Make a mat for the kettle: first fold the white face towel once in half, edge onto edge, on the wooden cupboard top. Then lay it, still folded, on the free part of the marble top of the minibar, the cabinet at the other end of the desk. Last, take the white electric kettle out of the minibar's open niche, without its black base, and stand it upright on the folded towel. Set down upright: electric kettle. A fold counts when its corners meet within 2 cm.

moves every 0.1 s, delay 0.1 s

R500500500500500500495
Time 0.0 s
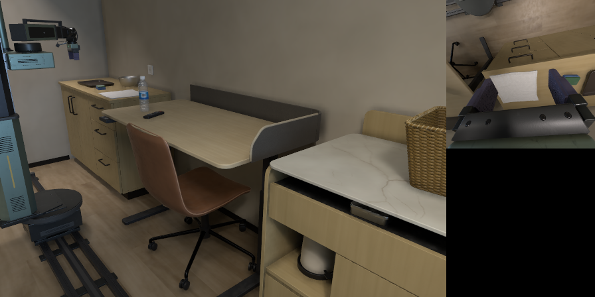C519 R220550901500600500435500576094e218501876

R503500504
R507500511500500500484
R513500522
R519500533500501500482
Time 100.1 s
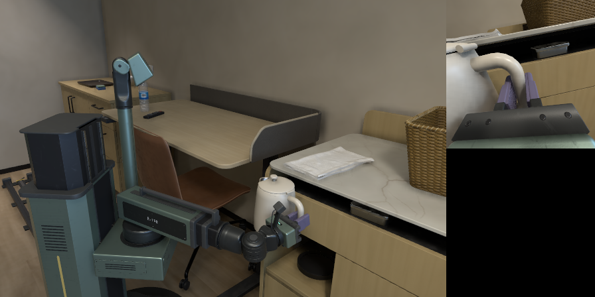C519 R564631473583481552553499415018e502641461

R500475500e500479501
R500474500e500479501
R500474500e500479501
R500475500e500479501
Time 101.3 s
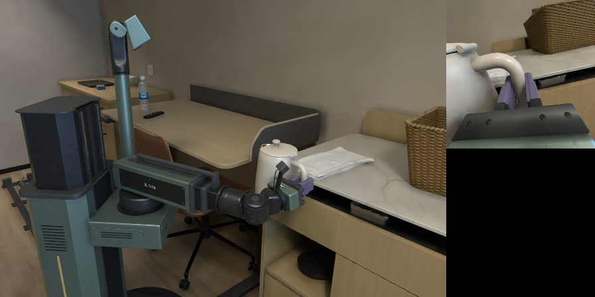C519 R564602473584482552553499415018e502611461

R500492500e499494501
R499495500
hold
R500500500
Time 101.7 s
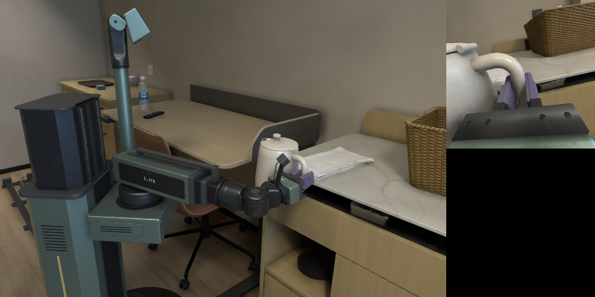C519 R564598473584483552553499415018e501606461

hold
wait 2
R500496501
R500489501e500491501
R500481500e500483500
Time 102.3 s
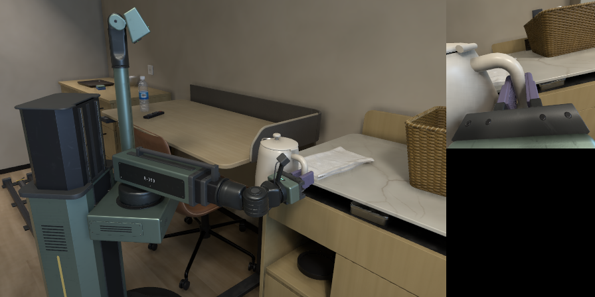C519 R564597473584483552553499415018e501604461

R500475499e500479500
R500472500e500478500
R500472500e500478501
R500475500e500479501
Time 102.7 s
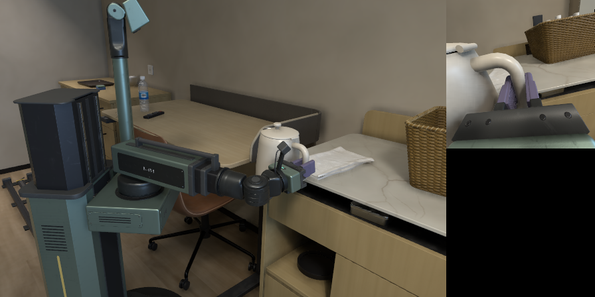C519 R564588473584481552553499415018e502597461

R500481500e499479500
R499489500
R499497500
hold
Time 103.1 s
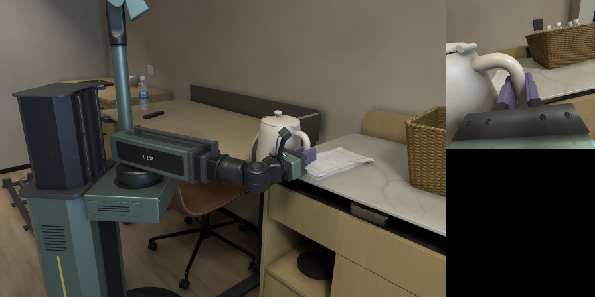C519 R563580473584483552553499415018e501588461

hold
hold
R505500503
R510500507
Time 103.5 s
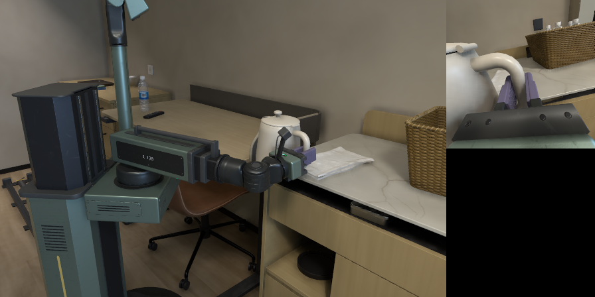C519 R563580473584483552553499415018e501588461

R517500512
R523500516501500500500
R531500521
R537500526
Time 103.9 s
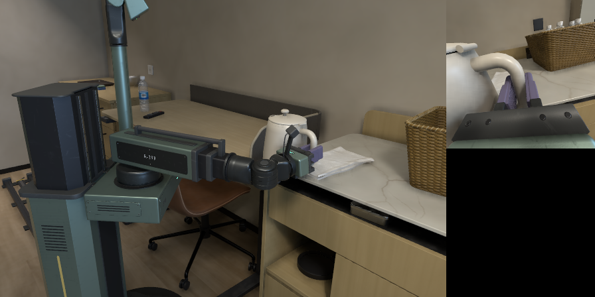C519 R571580478584483551552498415018e508588464

R540500528
R541500529501499500500
R541500529
R541501529
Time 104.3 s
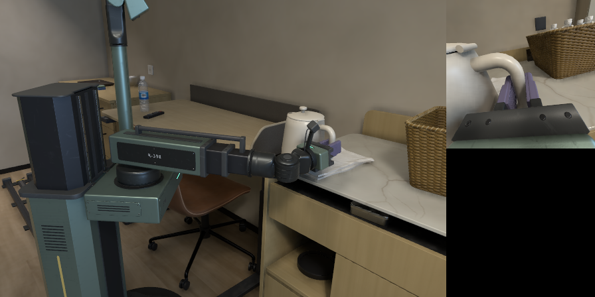C519 R588580490584482551552497414018e524588473

R539501528501500501500
R537500526
R531499522501499501500
R525499517
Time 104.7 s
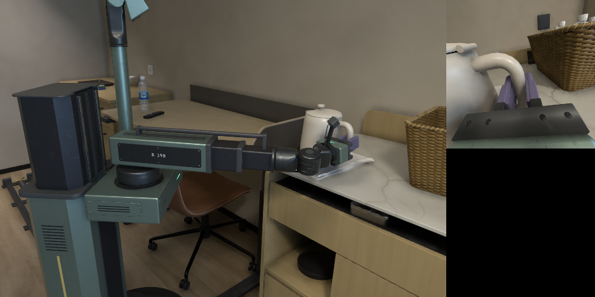C519 R608580504584482551552496414018e544588484

R517500512
R510500507501500501500
R504500503
hold
